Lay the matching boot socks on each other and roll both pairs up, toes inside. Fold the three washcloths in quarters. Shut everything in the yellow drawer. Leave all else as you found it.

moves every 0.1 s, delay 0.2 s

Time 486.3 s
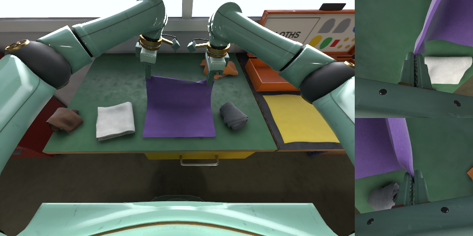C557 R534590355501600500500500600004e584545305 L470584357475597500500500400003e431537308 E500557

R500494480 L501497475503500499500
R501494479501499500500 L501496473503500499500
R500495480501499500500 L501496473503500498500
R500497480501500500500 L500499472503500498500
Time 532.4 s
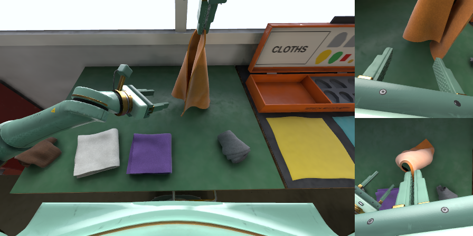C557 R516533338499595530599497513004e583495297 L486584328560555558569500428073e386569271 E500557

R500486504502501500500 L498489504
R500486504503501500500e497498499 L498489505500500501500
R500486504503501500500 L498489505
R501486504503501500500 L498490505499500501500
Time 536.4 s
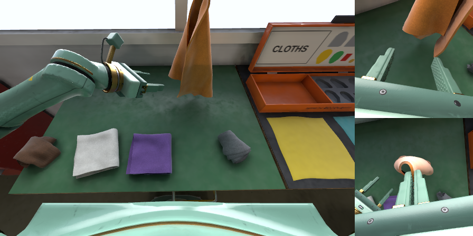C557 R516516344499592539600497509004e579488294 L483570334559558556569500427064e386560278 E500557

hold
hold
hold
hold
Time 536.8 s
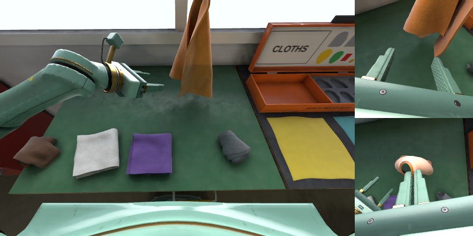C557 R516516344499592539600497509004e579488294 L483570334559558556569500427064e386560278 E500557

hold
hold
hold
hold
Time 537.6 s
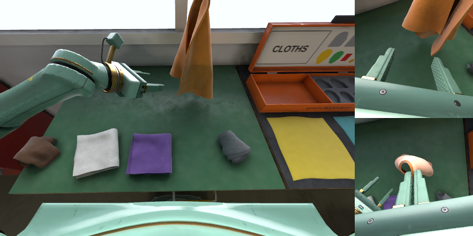C557 R516516344499592539600497509004e579488294 L483570334559558556569500427064e386560278 E500557

hold
hold
L505501497501502498497
L510504495503505496490
L514507493505507494494
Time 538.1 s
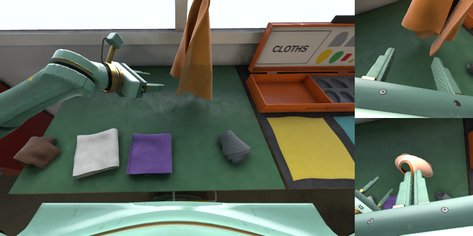C557 R516516344499592539600497509004e579488294 L483570334559558556569500427064e386560278 E500557

L516509492506509493496
L518509491506510492500
L519509492506510492497
L519509495505508493500
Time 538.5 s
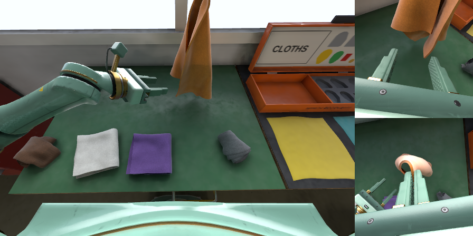C557 R516516344499592539600497509004e579488294 L488573331569549553561500421050e386565275 E500557

L518508499503505495500
L518508504502503497500
L519508508501501499497
L519508510
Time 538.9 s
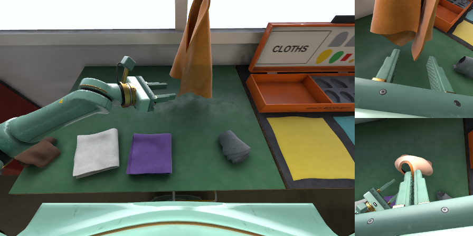C557 R516516344499592539600497509004e579488294 L496577330579539548552500415047e389571273 E500557

L518506510
L514504508
L510503505
L505502502
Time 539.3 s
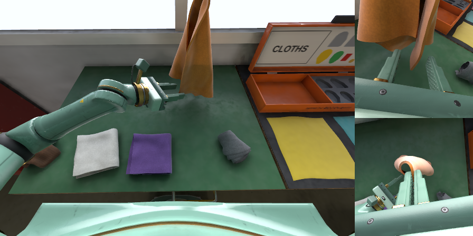C557 R516516344499592539600497509004e579488294 L504580334580538547551500414044e396575277 E500557

hold
hold
hold
L500499500500500500460
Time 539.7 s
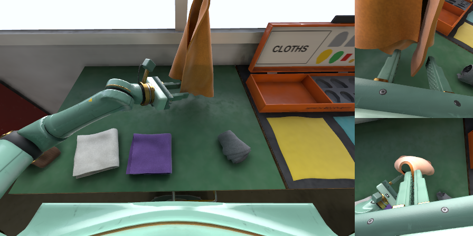C557 R516516344499592539600497509004e579488294 L507581335579538547551500414044e399577279 E500557

L500499500500500500460
L500499500500500500460
L500500499500500500488
hold
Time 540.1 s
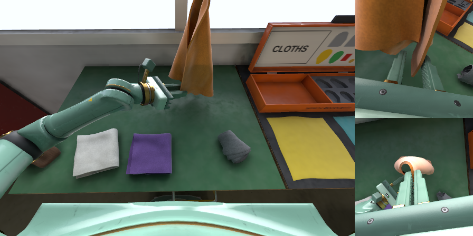C557 R516516344499592539600497509004e579488294 L507581335579538547551500414012e399576279 E500557

hold
hold
hold
hold
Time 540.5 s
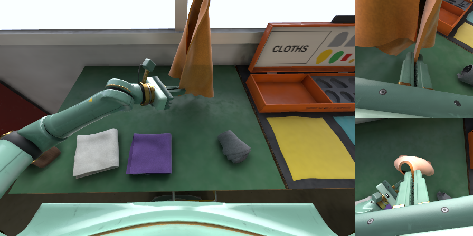C557 R516516344499592539600497509004e579488294 L507581335579538547551500414003e399577279 E500557

hold
L500499500
hold
hold
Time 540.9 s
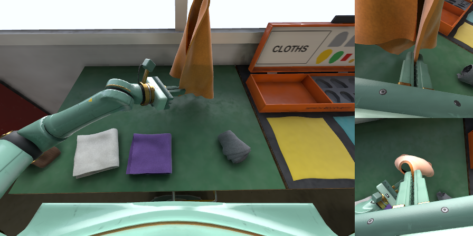C557 R516516344499592539600497509004e579488294 L507581335579538547551500414003e399577279 E500557

hold
hold
hold
hold
hold
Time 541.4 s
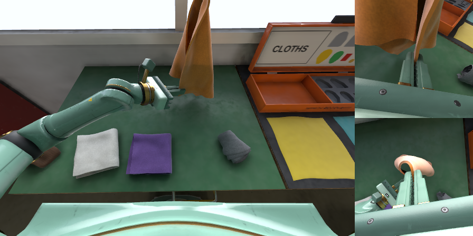C557 R516516344499592539600497509004e579488294 L507581335579538547551500414003e399576279 E500557

hold
hold
hold
hold
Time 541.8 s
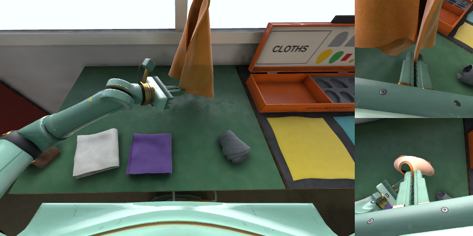C557 R516516344499592539600497509004e579488294 L507581335579538547551500414003e399576279 E500557

hold
hold
hold
hold
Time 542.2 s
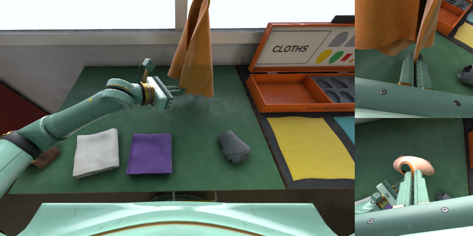C557 R516516344499592539600497509004e579488294 L507581335579538547551500414003e399576279 E500557

hold
hold
hold
hold
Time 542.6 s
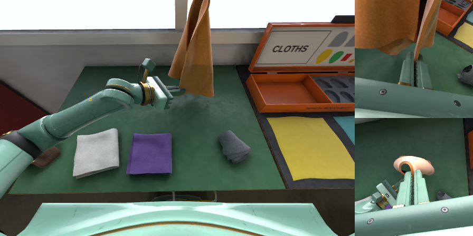C557 R516516344499592539600497509004e579488294 L507581335579538547551500414003e399576279 E500557

hold
hold
hold
hold
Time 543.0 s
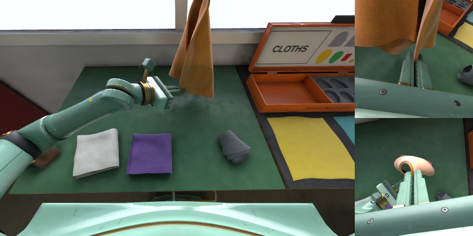C557 R516516344499592539600497509004e579488294 L507581335579538547551500414003e399576279 E500557

hold
hold
hold
R501501498500503503500 L497497498499501502500
R503503497499505505500 L493495497498503504500
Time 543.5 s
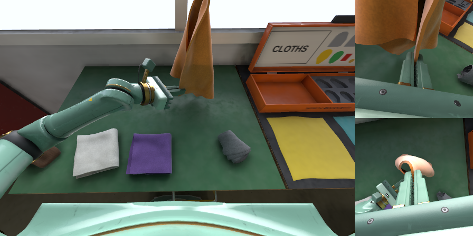C557 R516516344499592539600497509004e579488294 L507581335579538547551500414003e399576279 E500557

R505505496497507508500 L489492496497504506500
R505507495496509510500 L487489496497505508500
R505507495496510511500 L487488496497505509500
R505507496496511512500 L487488496496506509500
